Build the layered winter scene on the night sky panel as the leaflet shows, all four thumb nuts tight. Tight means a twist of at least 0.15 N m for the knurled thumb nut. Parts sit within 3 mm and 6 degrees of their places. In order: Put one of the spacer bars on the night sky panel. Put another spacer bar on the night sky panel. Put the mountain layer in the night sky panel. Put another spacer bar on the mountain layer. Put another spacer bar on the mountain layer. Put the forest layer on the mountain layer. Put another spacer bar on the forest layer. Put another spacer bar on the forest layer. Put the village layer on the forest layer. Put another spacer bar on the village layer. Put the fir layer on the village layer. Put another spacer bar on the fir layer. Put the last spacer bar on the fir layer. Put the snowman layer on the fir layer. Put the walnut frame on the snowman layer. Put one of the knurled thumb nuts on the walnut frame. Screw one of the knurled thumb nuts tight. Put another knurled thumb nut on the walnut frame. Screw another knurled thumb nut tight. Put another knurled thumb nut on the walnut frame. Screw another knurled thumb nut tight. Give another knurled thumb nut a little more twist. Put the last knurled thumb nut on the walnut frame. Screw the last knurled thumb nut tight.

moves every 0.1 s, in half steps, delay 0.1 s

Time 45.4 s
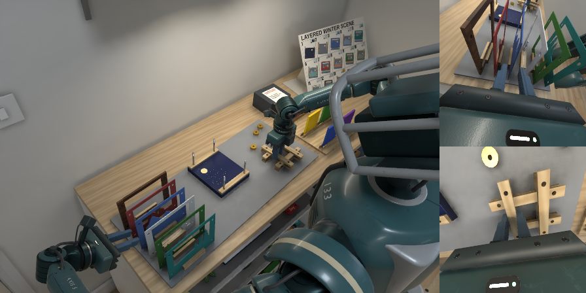C543 R559714466500600499570501571017e629634472 L448700373562548562571500430024e468650290

L518512516
L513508511
L505504505
hold
hold
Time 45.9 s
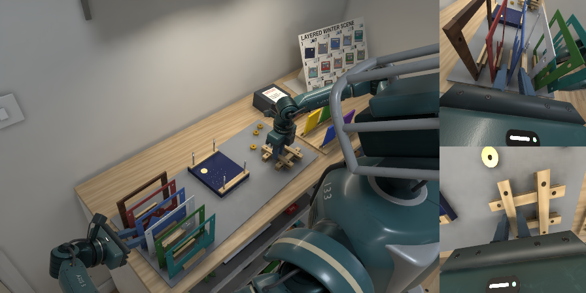C543 R559714466500600499570501571017e629634472 L452703376561548563571500430024e468651290

L500500500500502500476
hold
hold
hold
hold
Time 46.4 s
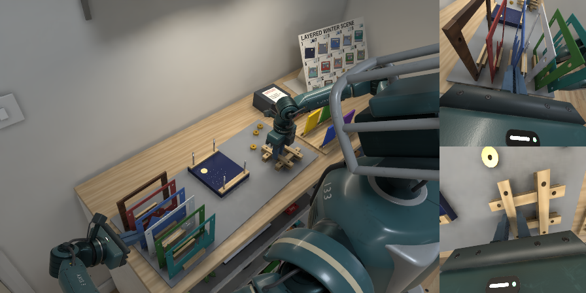C543 R559714466500600499570501571017e629634472 L452703376562548562571500429002e468652291

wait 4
L500500500500500500500
hold
hold
hold
L502486500
L502472500
L500456500e500476490
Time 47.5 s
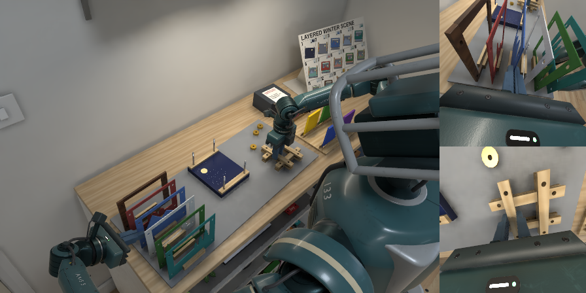C543 R559714466500600499570501571017e629634472 L453701376562548562571500430001e468651290

L500442498e499470488
L500426498
L500418498
L498416500
L498416500
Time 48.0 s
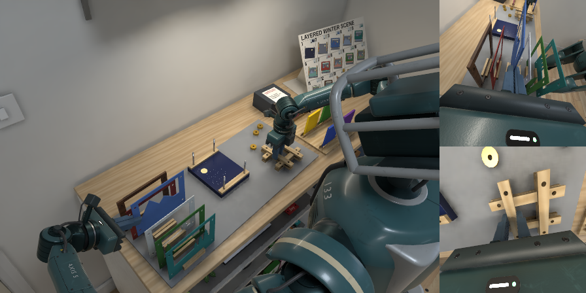C543 R559714466500600499570501571017e629634472 L452682376562548562571500430001e468644287

L504414501499500496500
L510418508500498492500
L519434520498496482500
L530454528496494474500
L535466532495492470500
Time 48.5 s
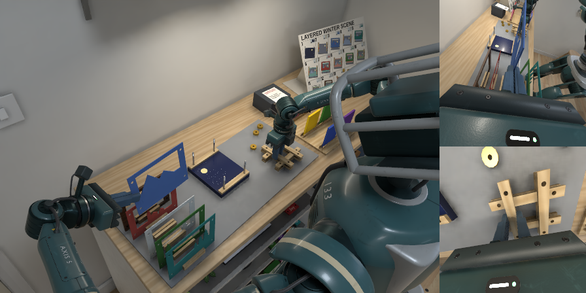C543 R559714466500600499570501571017e629634472 L455661379565544563572492431001e468639286

L537468532495492470500e497494505
L537472532495492470500
L535476534497488470500
L536482536497486472500
L535486534498486474500
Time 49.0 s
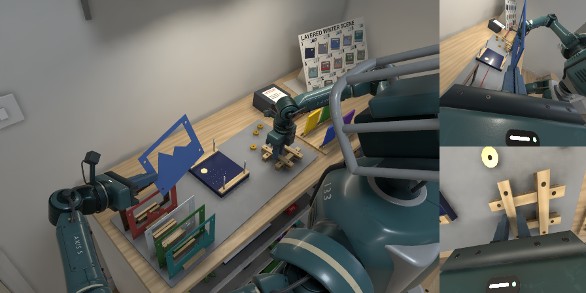C543 R559714466500600499570501571017e629635472 L466654388569527567573468439001e467638287

L538490536496484474500
L538492538496482474500
L539496540498480476500
L539500540498478476500
L536500538497480478500
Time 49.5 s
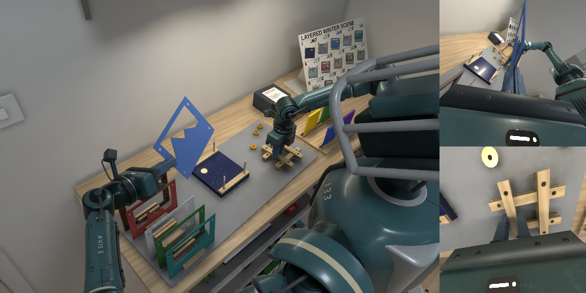C543 R559714466500600499570501571017e629635472 L476652399561514578572449453001e468641286

L536504538497480478500e500502500
L537506540497478478500
L537504540497478478500
L536504538497478478500
L536504536497478478500
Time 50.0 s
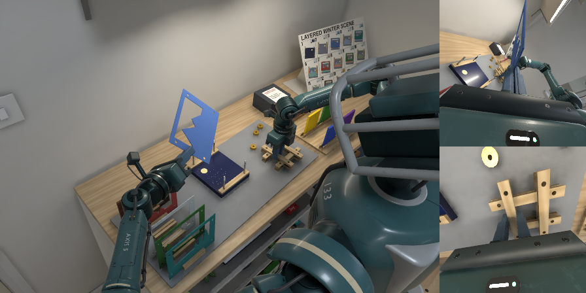C543 R559714466500600499570501571017e629634472 L487653410546505589567432469001e468643287

L536506536497478478500
L536506536497478478500
L536506536497478478500
L534508537497478480500
L534508537497478480500
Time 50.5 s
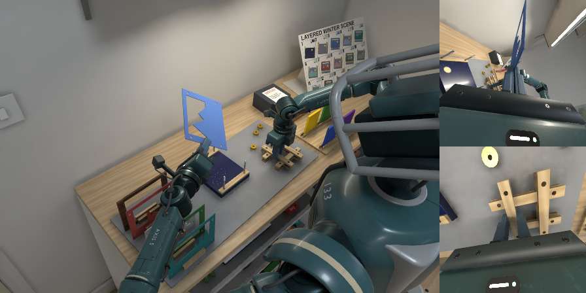C543 R559714466500600499570501571017e629634472 L497654421527501596556419485001e467651293

L535508534497478478500
L530506530497480480500
L525504527498484484500
L520504522499488488500
L514504515500492492500
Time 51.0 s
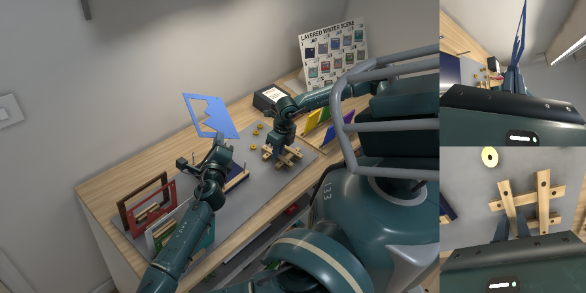C543 R559714466500600499570501571017e629634472 L505656429509500600542409496001e470666305

L506500507499496496500
L502500501
hold
hold
hold
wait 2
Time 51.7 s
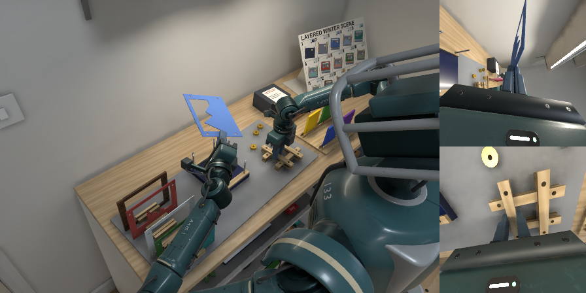C543 R559714466500600499570501571017e629634472 L506657431506501600540408498001e471669309

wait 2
L503500503501496498500
L508502508500492494500
L516504515498490490500e516532531
L521506519499488488500
L526510522498486484500
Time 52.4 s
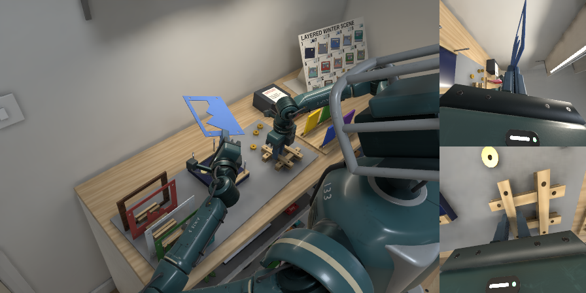C543 R559714466500600499570501571017e629634472 L509657433500501600535406501001e473673313

L529516526497482480500
L531522525499480480500
L531528523501480479500
L524540513503480479500
L519552501505482478500
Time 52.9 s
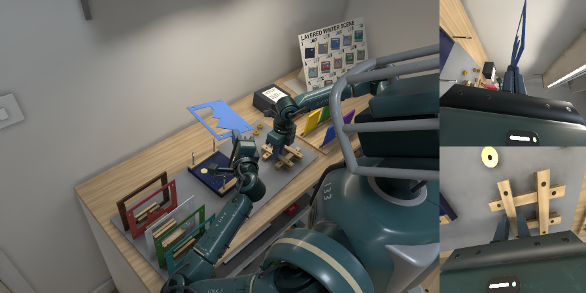C543 R559714466500600499570501571017e629635472 L517663440483503599516401506001e485688327

L510560491506486482500
L502562483507490488500
L500564482506494490500
L500566485504496493500
L500566492503498495500e526520465
